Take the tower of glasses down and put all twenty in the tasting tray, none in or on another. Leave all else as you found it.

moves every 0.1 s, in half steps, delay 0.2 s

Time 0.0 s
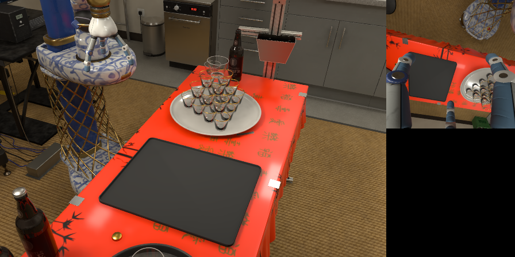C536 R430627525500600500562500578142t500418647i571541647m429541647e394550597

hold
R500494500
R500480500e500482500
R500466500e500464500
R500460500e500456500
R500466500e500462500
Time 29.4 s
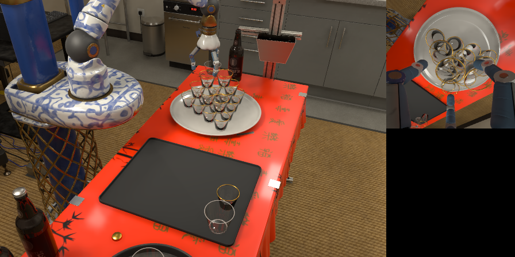C536 R517664588500600499600500494100t500442647i550529647m450529647e448559577

R499516498t500502500i498499500m502498500
R499532498t500508500i493496500m507496500
R500536500t500511500i490494500m511494500
R500530500t500509500i490494500m511494500
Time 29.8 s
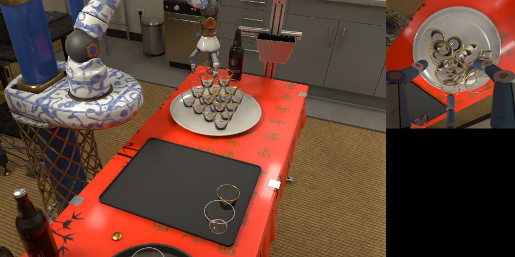C536 R517667588500600500600500494097t500443647i549528647m451528647e449559577

R499520498t500506500i490494500m510494500
R499510498t500508500i489494500m510494500
Rt500512500i489494500m510494500
Rt500512500i489494500m510494500
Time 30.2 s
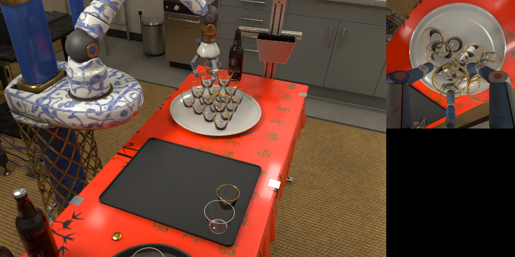C536 R517673588500600500600500494070t500455647i537521647m464521647e451562578

Rt500501499i497498499m502499499
Rt500503498i493495497m507496497
Rt500507497i489493495m511493496
Rt500510498i488493496m512493497
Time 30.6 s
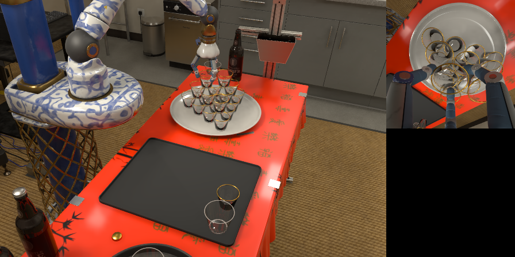C536 R517673588500600500600500494061t500460647i532519648m467519647e451562578

R500496500
R502484499i489494497
R501472493
R503464471
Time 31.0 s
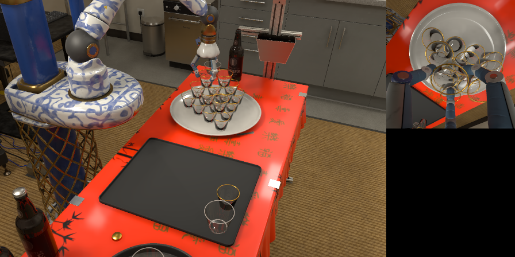C536 R517673588500600500600500494059t500460646i531518646m468518646e451562578

R508464445
R515478420
R518496402e520492464
R519512393e529500464
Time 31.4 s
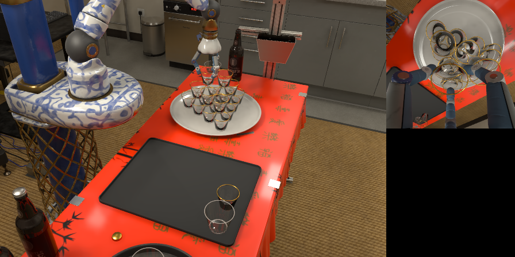C536 R518666582500600500600500494058t500461646i531518646m468518646e450558574

R518518391e534504462
R519522393500500500500e538508461
R519524395e540512460
R518524395
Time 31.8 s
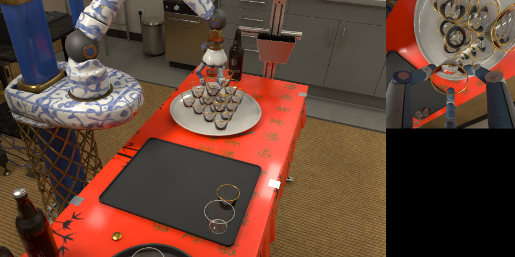C536 R523668557500600500600500495058t500461646i531518646m468518646e456557565

R518524395
R519524393
R519524393
R517524394
